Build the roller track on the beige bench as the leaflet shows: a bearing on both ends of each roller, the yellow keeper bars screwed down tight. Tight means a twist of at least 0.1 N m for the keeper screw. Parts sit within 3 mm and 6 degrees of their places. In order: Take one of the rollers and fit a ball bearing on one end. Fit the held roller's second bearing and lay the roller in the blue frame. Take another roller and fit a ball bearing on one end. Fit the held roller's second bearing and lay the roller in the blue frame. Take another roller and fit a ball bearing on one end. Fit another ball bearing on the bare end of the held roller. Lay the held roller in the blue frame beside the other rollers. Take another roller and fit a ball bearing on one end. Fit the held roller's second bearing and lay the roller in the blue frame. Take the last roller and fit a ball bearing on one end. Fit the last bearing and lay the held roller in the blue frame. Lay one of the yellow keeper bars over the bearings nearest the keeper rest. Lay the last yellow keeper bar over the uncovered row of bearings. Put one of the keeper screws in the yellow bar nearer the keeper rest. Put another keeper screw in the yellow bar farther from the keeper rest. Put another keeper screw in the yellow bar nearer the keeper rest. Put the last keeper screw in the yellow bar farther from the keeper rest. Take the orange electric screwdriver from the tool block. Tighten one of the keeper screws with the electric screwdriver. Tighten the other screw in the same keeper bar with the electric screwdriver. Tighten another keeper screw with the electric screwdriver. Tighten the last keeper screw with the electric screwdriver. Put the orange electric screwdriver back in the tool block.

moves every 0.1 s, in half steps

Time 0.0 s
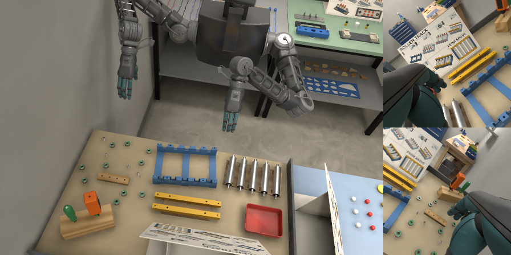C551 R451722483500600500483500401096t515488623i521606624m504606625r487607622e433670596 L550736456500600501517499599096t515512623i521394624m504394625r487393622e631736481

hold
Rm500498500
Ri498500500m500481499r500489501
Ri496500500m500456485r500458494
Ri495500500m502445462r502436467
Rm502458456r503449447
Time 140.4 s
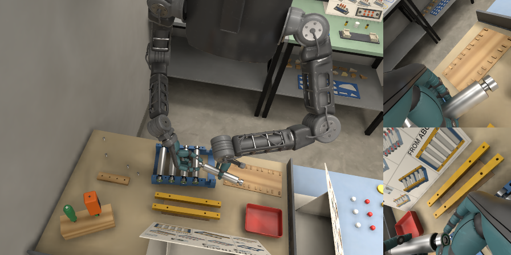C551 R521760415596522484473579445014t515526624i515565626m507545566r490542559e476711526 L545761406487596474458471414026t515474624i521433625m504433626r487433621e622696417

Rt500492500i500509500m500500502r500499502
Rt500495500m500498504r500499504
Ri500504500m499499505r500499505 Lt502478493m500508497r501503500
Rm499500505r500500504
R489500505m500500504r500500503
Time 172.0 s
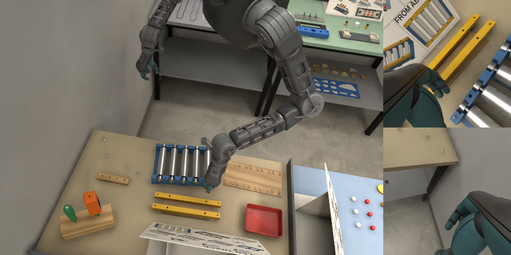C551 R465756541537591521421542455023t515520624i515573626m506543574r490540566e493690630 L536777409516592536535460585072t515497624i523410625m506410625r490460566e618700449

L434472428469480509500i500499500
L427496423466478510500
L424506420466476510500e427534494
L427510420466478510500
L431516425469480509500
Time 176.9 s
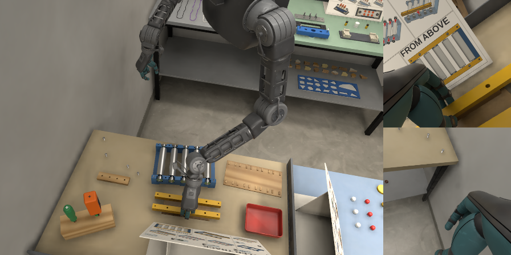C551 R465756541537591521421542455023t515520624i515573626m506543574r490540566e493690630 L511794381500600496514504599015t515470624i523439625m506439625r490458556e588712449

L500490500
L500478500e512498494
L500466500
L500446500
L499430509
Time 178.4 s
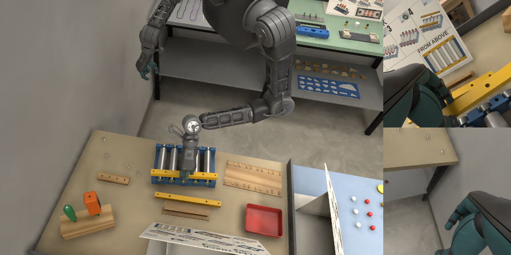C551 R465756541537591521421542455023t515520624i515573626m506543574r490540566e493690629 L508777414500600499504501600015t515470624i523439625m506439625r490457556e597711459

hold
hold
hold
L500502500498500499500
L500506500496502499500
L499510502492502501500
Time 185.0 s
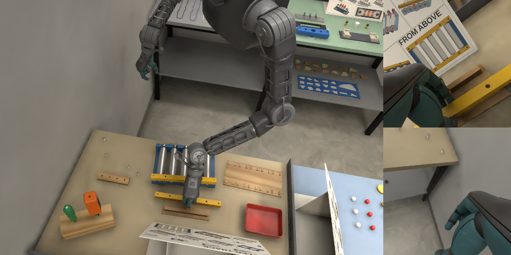C551 R465756541537591521421542455023t515520624i515573626m506543574r490540566e493690630 L513794394501600503514497599019t515471624i524437626m506437626r490460566e595710448

Lt500497499i500503499m500502499
Lt501487496i499507497m500505497r500500498
Lt502479492i498511496m500509495r500500497
Lt502478492i498511496m499510495
Lt502478492i498512496m499511495r500500497
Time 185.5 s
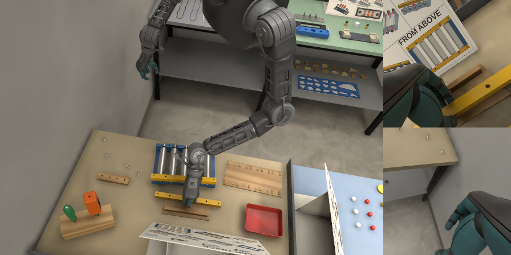C551 R465756541537591521421542455023t515520624i515573626m506543574r490540566e493690630 L513795394501600503514497599015t515469624i524439625m506438625r490460563e595710448

Lr500500497
hold
Lr500500497
hold
Lr500499497
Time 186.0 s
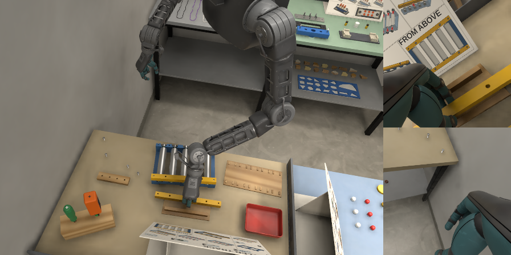C551 R465756541537591521421542455023t515520624i515573626m506543574r490540566e493690630 L513795394501600503514497599015t515469624i524439625m506438625r490460559e595710448

L500496500
L500490500e507496490
L501476498r500499498e513494489
L501460498
L498434499500502500500
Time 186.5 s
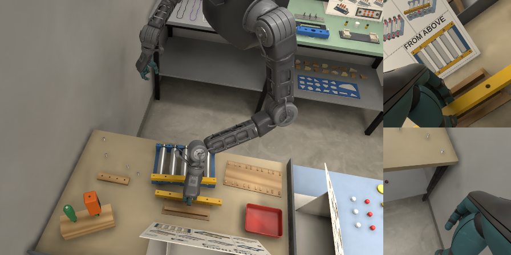C551 R465756541537591521421542455023t515520624i515573626m506543574r490540566e493690630 L513789394501600503514497599015t515469624i524439625m506438625r490458556e597710447

L498414499500508500500r500499499
L501406498500530500500
L502412504500554500500
L500426520500568500500e572438428
L497440535500572500500e564432425
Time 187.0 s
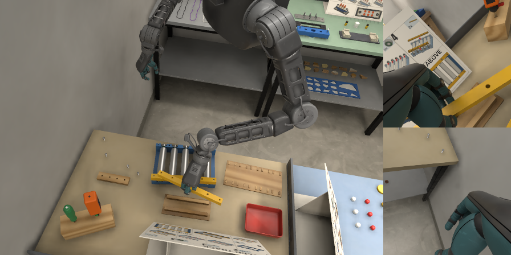C551 R465756541537591521421542455023t515520624i515573626m506543574r490540566e493690630 L513768397502600502549497587015t515469624i524439625m506438625r490457555e610701437

L496460549500572500500e552432432
L497476559500572503500e540432435
L496490564500572503500
L497496562502572501500
L495498561500572500500
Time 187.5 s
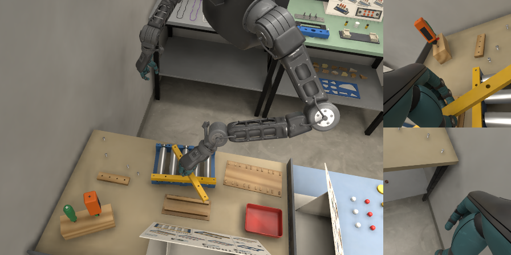C551 R465756542537591521421542455023t515520624i515573626m506543574r490540566e493690630 L512763412503600501591497541015t515469624i524439625m506438625r490457555e619684420

L495500561502572501500
L495500561502572501500
L498500558502570501500
L499500556502570501500
L499502556502572501500
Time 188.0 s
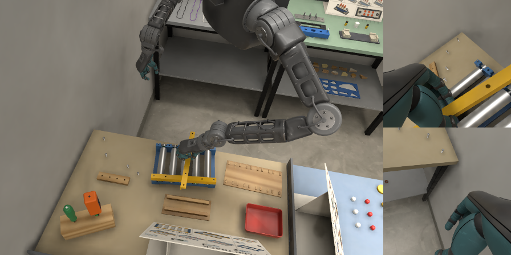C551 R465756541537591521421542455023t515520624i515573626m506543574r490540566e493690630 L512763427502600499598498480015t515469624i524439625m506438625r490457555e612671404

L499500556500572503500
L498498558500572503500
L497500559502570501500
L495500561500572500500
L494500563500572500500
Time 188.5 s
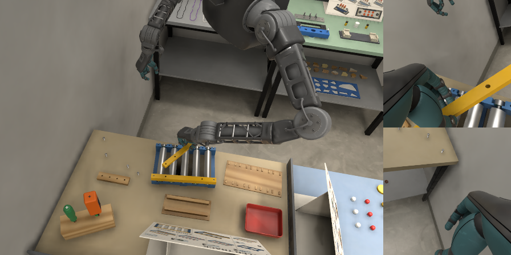C551 R465756541537591521421542455023t515520624i515573626m506543574r490540566e493690629 L511763442500600499568499427015t515469624i524439625m506438625r490457555e601670398

L496500564502572501500
L496508564503572500500
L499518563501570498500
L497536552500568500500
L497550538500564500500
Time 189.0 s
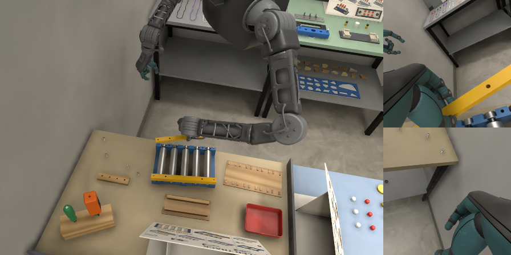C551 R465756541537591521421542455023t515520624i515573626m506543574r490540566e493690629 L511769456500600500513500401015t515469624i524439625m506438625r490457555e587682401

L499554519500548500500
L500546507500530500500
L500526500
L498508499
hold
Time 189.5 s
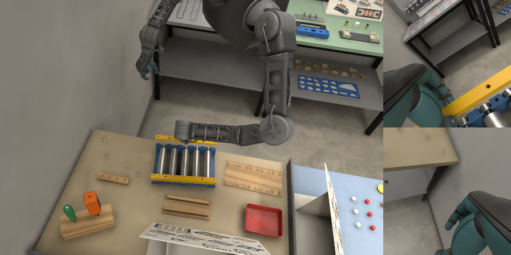C551 R465756541537591521421542455023t515520624i515573626m506543574r490540566e493690629 L511777458500600500494500400015t515469624i524439625m506438625r490457555e580688406

hold
hold
L500502500
L500506500503500500500
L498510499506500499500
L500512497506500499500
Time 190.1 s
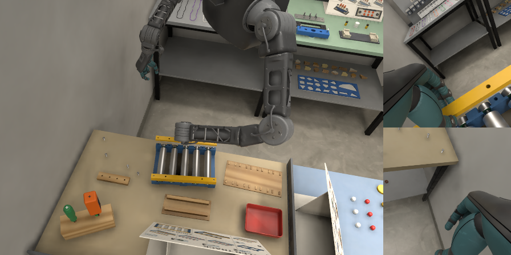C551 R465756541537591521421542455023t515520624i515573626m506543574r490540566e493690630 L511778458500600502495502400015t515469624i524439625m506438625r490457555e579689406

L500512497505498496500
L500510497505498496500
L497510498506498499500
L500512497506500499500
L501512498
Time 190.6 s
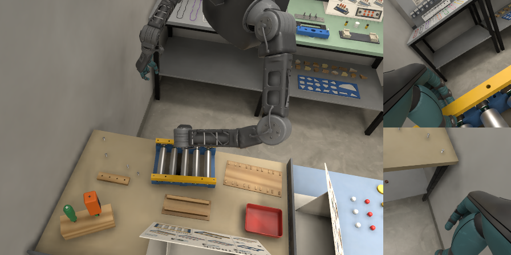C551 R465756541537591521421542455023t515520624i515573626m506543574r490540566e493690630 L511781458502600507496507400015t515469624i524439625m506438625r490457555e578690407

L500512500
L500510500
L500510500497500500500
L500508497496500499500
L501506496
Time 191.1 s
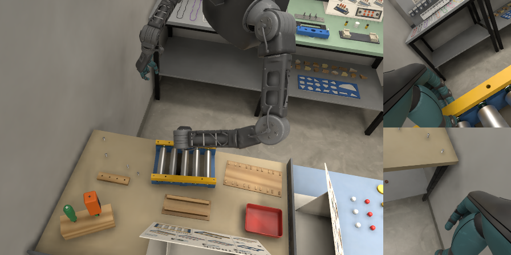C551 R465756541537591521421542455023t515520624i515573626m506543574r490540566e493690630 L511784457503600505496506400015t515469624i524439625m506438625r490457555e577692409

L501502496497500500500
L501502498
L500504500497500500500
L500504500
L500504500
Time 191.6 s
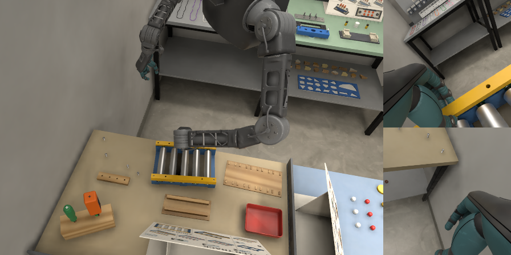C551 R465756542537591521421542455023t515520624i515573626m506543574r490540566e493690630 L511785457502600504496504400015t515469624i524439625m506438625r490457555e577692409

hold
L500502500498500499500
hold
hold
L500498500
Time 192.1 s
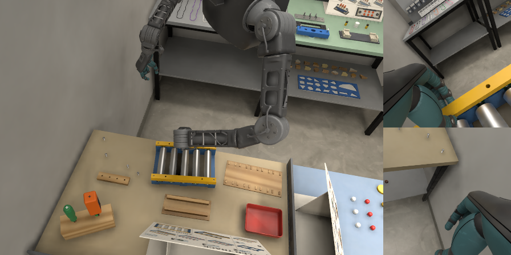C551 R465756541537591521421542455023t515520624i515573626m506543574r490540566e493690630 L511785457503600503496503400015t515469624i524439625m506438625r490457555e577692409

hold
hold
hold
L500500500t503482494i498511497m500509497
Lt501492498i499504499m500504499
L500502500t500501500i500499500m500499500
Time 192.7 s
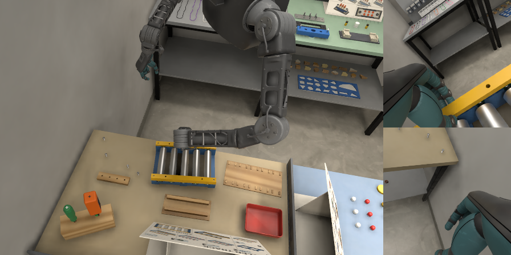C551 R465756541537591521421542455023t515520624i515573626m506543574r490540566e493690630 L511785457503600503496503400016t515469624i524438626m506438626r490457555e577692409

Lt500503500i500497500m500498500
Lt500504500i500497499m500497499
hold
hold
Lt500503500
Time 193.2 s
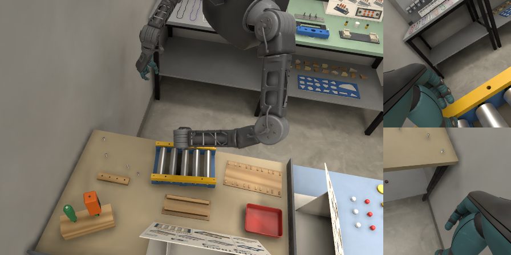C551 R465756541537591521421542455023t515520624i515573626m506543574r490540566e493690630 L511785457503600503496503400022t515471623i524434625m506434625r490457555e577692409

L500500500
L498478499500498500500t499504500
L492450497500494503500
L469430485501472506500t500500501i500499500m500499500r500501503
L443426473501448508500r500503506
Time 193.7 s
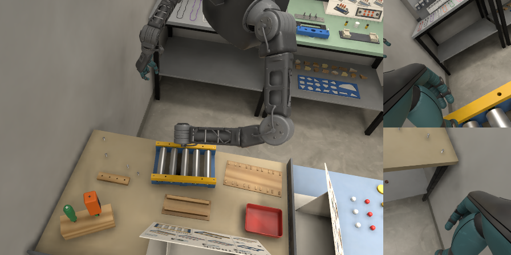C551 R465756541537591521421542455023t515520624i515573626m506543574r490540566e493690630 L507775455500600503508503400026t515475624i524434625m506434625r490458557e580689406

L423438464503430510500r500503507
L417452462502426511500r500502506
L418464463499424512500r500500505
L419466466496424512500
L422468468495424511500
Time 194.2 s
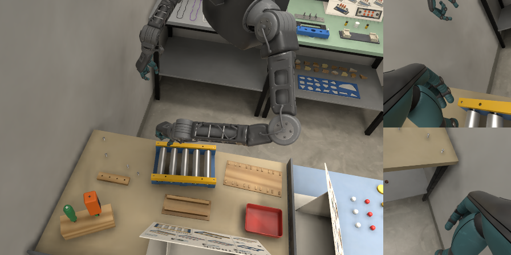C551 R465756541537591521421542455023t515520624i515573626m506543574r490540566e493690630 L486764446490599498567506426025t515474624i524433625m506433625r490460565e585686404

L421468470493424510500
L421468473492424511500
L421468470490424510500
L419470466490422507500
L415468463488420506500
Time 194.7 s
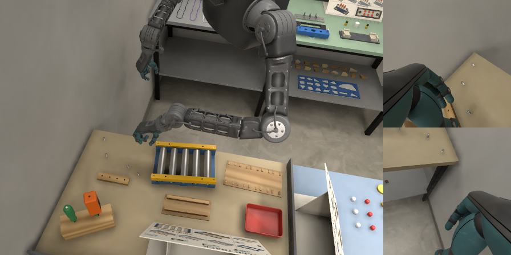C551 R465756541537591521421542455023t515520624i515573626m506543574r490540566e493690630 L465756438488598484598509481025t515474624i524433625m506433625r490460566e583699418

L411466463488422503500
L409466462487424501500
L417468465488436499500
L430472474490450500500
L457482484493470500500
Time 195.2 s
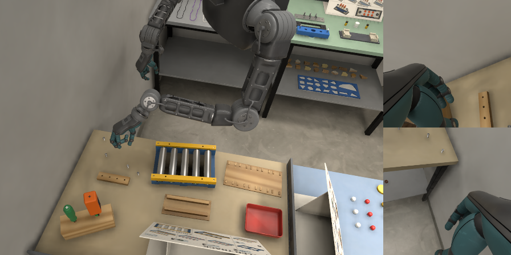C551 R465756541537591521421542455023t515520624i515573626m506543574r490540566e493690629 L446748429499596472593510534025t515474624i524433625m506433625r490460566e561710440

L480492493
hold
hold
hold
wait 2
L500502500
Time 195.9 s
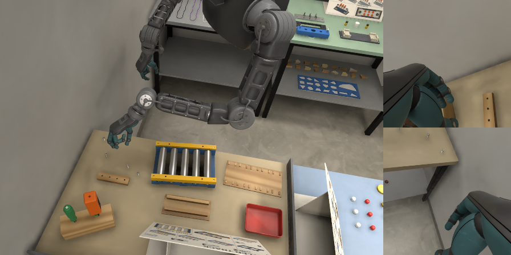C551 R465756541537591521421542455023t515520624i515573626m506543574r490540566e493690630 L445747429500596471593511536025t515474624i524433625m506433625r490460566e557710441

hold
L500502500
hold
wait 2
B498497501
B495493502
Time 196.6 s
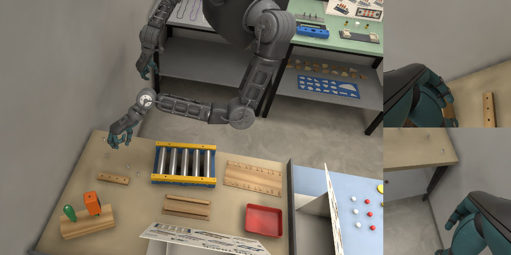C551 R465756542537591521421542455023t515520624i515573626m506543574r490540566e493690630 L445748429500596471593511536025t515474624i524433625m506433625r490460566e557710442

B493492502
hold
hold
hold
hold
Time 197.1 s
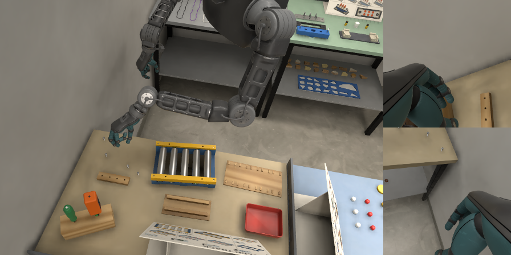C551 R465756544537591521421542455023t515520624i515573626m506543574r490540566e493690632 L445748431500596471592511537025t515474624i524433625m506433625r490460566e558710444

hold
hold
hold
R500506500 L500506500
R500518500e500518500 L500518500e500518500
R500534500e500536500 L500534500e500536500
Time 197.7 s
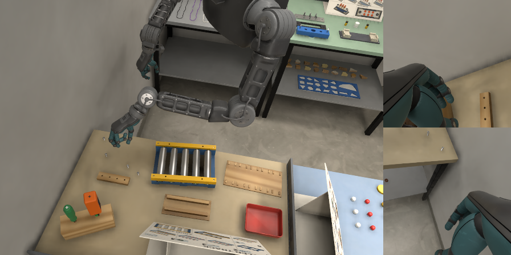C551 R465757544537591521421542455023t515520624i515573626m506543574r490540566e493691632 L445749431500596471592511537025t515474624i524433625m506433625r490460566e558710444

R502548501e500548500 L502548501e500548500
R500554500e501548498 L500554500e502546501
R500554500e501546498 L500554500e502544501
R500546500e500544500 L500546500e500544500
R500542500e500544500 L500542500e500544500
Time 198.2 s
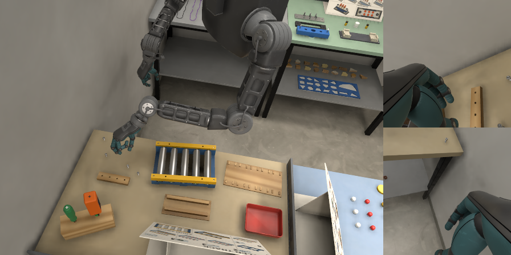C551 R465770544537591521421542455023t515520624i515573626m506543574r490540566e493702632 L446762431501596471592510537025t515474624i524433625m506433625r490460566e558722445

R500542500e500544500 L500542500e500544500
R500544500e500544500 L500544500e500544500
R500542500e500544500 L500542500e500544500
R500532500e498542503 L500532500e498544499
Le498528499
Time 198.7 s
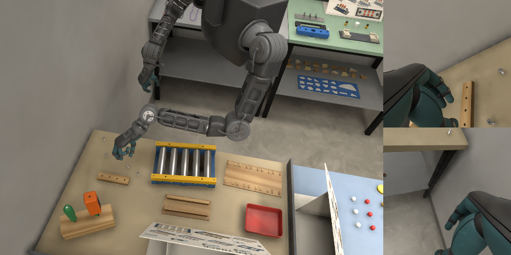C551 R465780544537591521421542455023t515520624i515573626m506543574r490540566e493714632 L446773431501596471592510537025t515474624i524433625m506433625r490460566e558733445

hold
hold
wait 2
R500502500 L500502500
Lt500501500i500498501
Lt500508502i499489503m499508495
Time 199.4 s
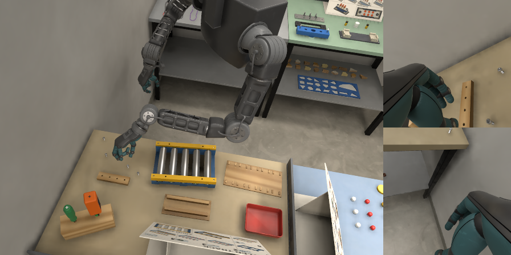C551 R465780544537591521421542455023t515520624i515573626m506543574r490540566e493715632 L445773431500596471592511537025t515474624i524433625m506433625r490460566e558735444

Lt500521502i497477502m499520479
Lt500532500i496469499m499523462
Lt500530497i493473496m499514459
Li494483496m501502475
Li495493498m501500488
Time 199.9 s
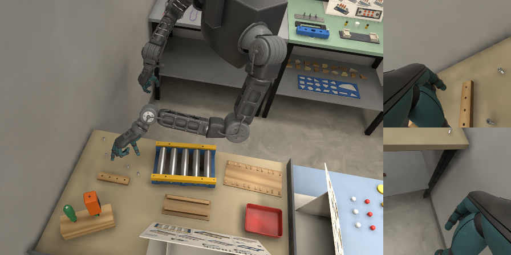C551 R465781544537591521421542455023t515520624i515573626m506543574r490540566e493715632 L445773431500596471592511537067t515509624i517396624m505457580r490460566e558735444

Lm501500495
hold
hold
L499528502t500490501i500516501
L499558502t500489501i500517500
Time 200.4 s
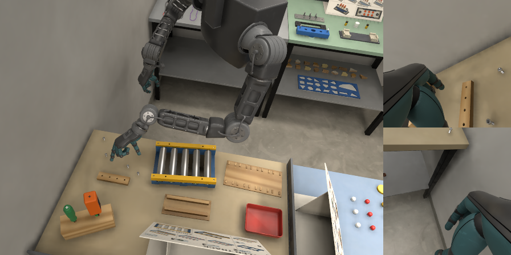C551 R465780544537591521421542455023t515520624i515573626m506543574r490540566e493715632 L445774431500596471592511537067t515510624i515398625m506457575r490460566e558735445

L499586504t500487500i500515496e497496490
L499594502500500500500t500490496i501514483e492494487
L500584497t500489489i501511484e491496496
L499562502500500500500t501488483i501509488
L499532504t501490486i501509497
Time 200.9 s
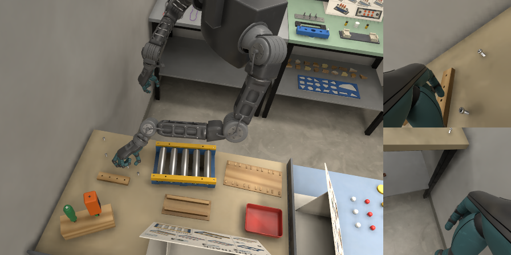C551 R465781544537591521421542455023t515520624i515573626m506543574r490540566e493715632 L445795432501596471592510537034t516489614i516423608m506457575r490460566e557734445

Lt501488492i501512500
Lt501489497i501505500
Lt501488499i500505500
Lt500500499i501502499m500500499
Lt500502500i500503500
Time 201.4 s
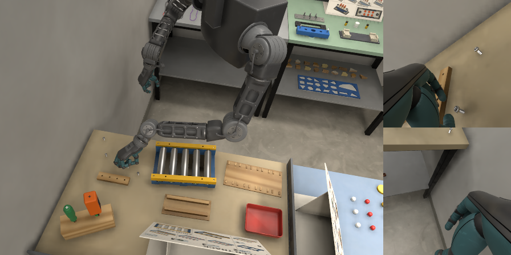C551 R465781544537591521421542455023t515520624i515573626m506543574r490540566e493715632 L445796432501596471592510537013t517474606i517434608m506457574r490460566e557734445

Lt500501500
L498500499t500498500
Lt500496500m500500501
Lt500499500i500502499
Lt501495498i501506497m500500498r500500498
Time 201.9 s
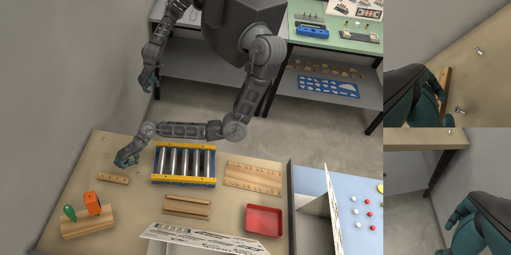C551 R465781544537591521421542455023t515520624i515573626m506543574r490540566e493715632 L445796431501596471592510537012t517473606i518435608m506457574r490460566e556734445

Lt500499499i500502499m500499500r500500501
Lt501495499i501503499m500500498r500500499
L500502503t500500502i499496502m500500501r500500501
L501504506t500500501m500500501
L500506510r500500501
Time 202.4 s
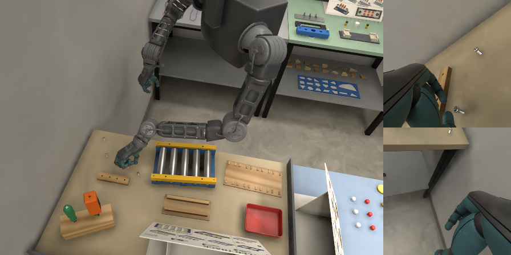C551 R465781544537591521421542455023t515520624i515573626m506543574r490540566e493715632 L445796432501596471592510537009t517470606i518436608m506457573r490460565e556734445

L499508509
L498510506
L499512502
L500510500
L500512500
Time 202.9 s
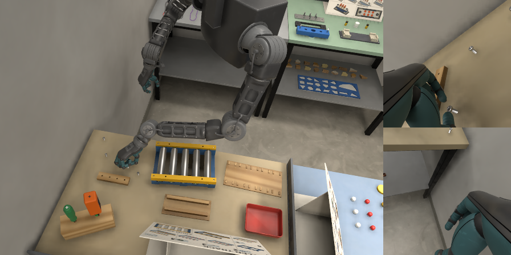C551 R465781544537591521421542455023t515520624i515573626m506543574r490540566e493715632 L445799433501596471592510537010t517471606i517435608m506456574r490460566e556735446

L500512500
L500512500
L500512500
L500512500
L500512500
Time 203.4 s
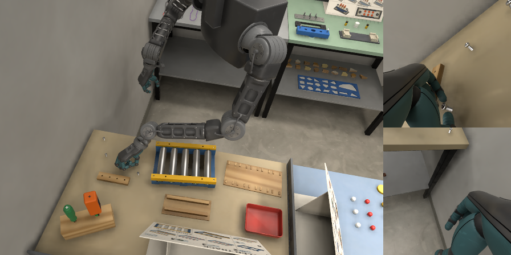C551 R465781544537591521421542455023t515520624i515573626m506543574r490540566e493715632 L445802433501596471592510537010t517471606i517435608m506456574r490460566e555735447

L500512500
L500512500
L500512500
L500500500
Lt501501502
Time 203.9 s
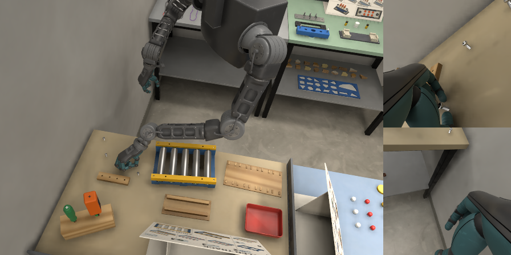C551 R465781544537591521421542455023t515520624i515573626m506543574r490540566e493715632 L445803433501596471593510537009t517470605i517435608m506456574r490460566e555735448

hold
hold
hold
hold
L501494498
L501490498
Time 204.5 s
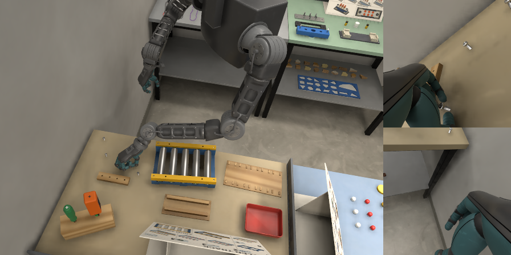C551 R465781544537591521421542455023t515520624i515573626m506543574r490540566e493715632 L445802433501596471592510537010t517471607i517435608m506456574r490460566e555735448

L501488498
L500492500
hold
L500498500
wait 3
L497500498
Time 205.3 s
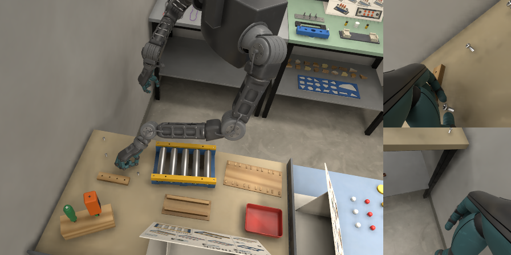C551 R465781544537591521421542455023t515520624i515573626m506543574r490540566e493715632 L445801433501596471592510537010t517471607i517435608m506456574r490460566e555735447

L496500495
hold
hold
hold
Lt500495500i501505500
